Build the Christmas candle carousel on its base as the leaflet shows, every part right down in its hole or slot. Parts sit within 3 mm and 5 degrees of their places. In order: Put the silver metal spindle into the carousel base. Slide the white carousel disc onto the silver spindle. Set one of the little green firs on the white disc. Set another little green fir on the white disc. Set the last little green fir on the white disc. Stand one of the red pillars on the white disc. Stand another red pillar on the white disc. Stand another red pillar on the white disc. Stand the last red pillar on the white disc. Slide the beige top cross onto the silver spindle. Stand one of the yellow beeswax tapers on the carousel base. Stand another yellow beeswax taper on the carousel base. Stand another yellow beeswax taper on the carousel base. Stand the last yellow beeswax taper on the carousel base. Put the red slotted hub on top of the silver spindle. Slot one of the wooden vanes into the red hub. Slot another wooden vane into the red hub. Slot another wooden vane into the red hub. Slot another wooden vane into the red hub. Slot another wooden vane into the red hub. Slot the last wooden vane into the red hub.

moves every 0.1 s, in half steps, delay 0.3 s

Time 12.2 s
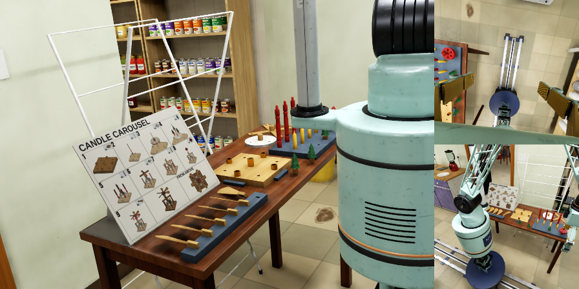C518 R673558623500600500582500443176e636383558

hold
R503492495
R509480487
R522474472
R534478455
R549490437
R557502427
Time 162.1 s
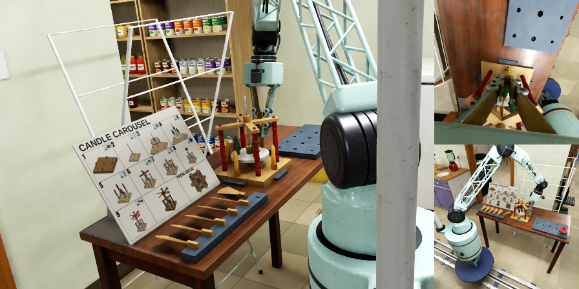C518 R524611623487597481582500443012e544450552

R500508502502500500500
R500512500
R500510498
R500510500502500500500
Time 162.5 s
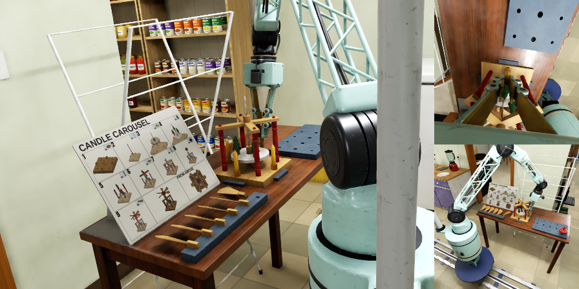C518 R525612624487598482582500443012e544450552

R500512500
R500512500
R500512500
R500510500
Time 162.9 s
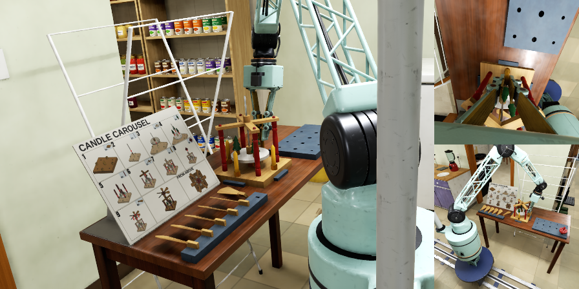C518 R525614624488598483582500443012e544451553

R500510500
R500506500
hold
hold
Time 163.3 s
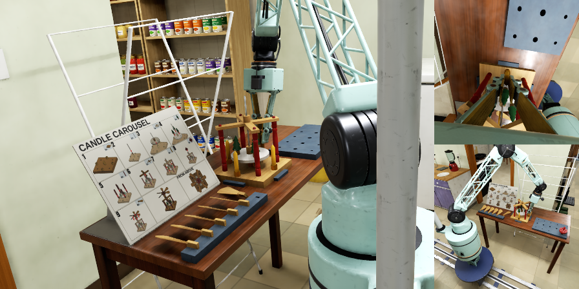C518 R525617624488598483582501443012e544452554

R500500500500500500515
hold
hold
hold
hold
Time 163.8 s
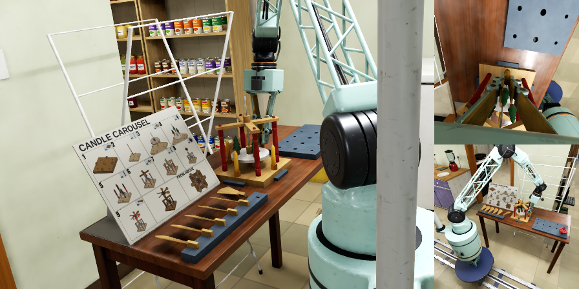C518 R525617624488598483582500443014e544452554

hold
R501484504
R507466511
R520452524
R534450539500500498506
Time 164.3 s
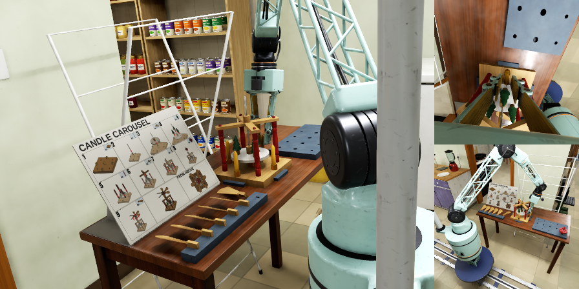C518 R525617624488598483582500443028e544452554

R552450555501500498500
R569456564503500497518
R583470564505500497500
R591486561505500495516
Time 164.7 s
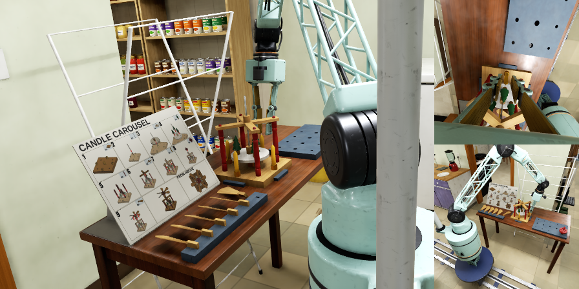C518 R530607630488598483582500443031e548450552

R598496557507500494500
R601504552507500494517
R604508549509500494500
R603510551509502494516
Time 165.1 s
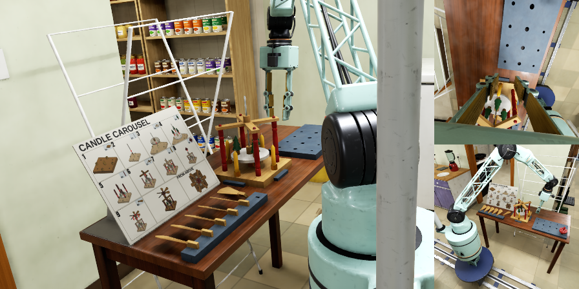C518 R545601642490599486582500443055e555452555

R601506552509502494500
R600506556508500492510
R596504559508500492500
R593506564508500492500
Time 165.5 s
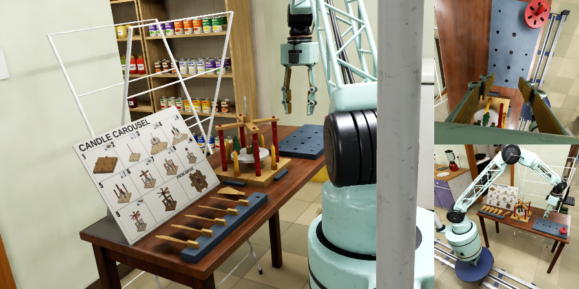C518 R570602654493599491582501442083e568459561

R590514569508500492500
R583528573509500494500
R568544570509500494500
R554554561
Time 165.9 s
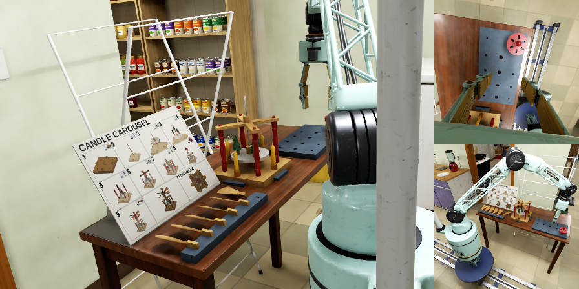C518 R590602667496600495582500443090e577468568

R535558543507500494500
R518558524
R505548511
R501540504
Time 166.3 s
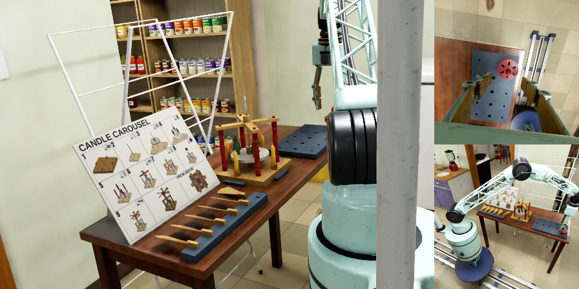C518 R604611681498600497582500443090e583483577

R500524500
hold
hold
hold
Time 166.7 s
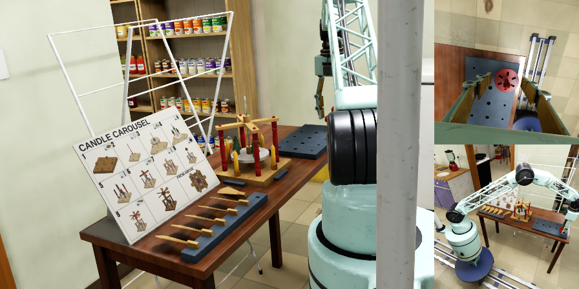C518 R605621683500600499582500443090e584487579

hold
R500500500502500500460
R500500500502500500460
R500500500500500500460
